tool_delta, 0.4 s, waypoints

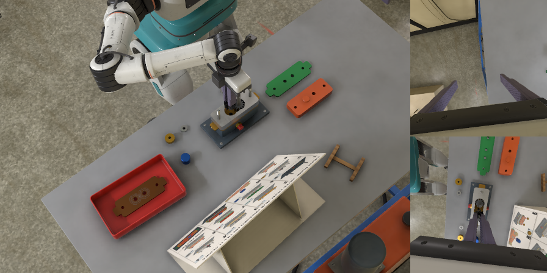R -16 1496 839, 0 100 0, 61 0 -79, 9. L 511 1504 1215, 0 100 0, -76 0 -65, 128. Base. Camera 2562, -5 90 43, 100 6 0

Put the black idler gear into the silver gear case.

R500499525500500499491 L500500500 B500500500
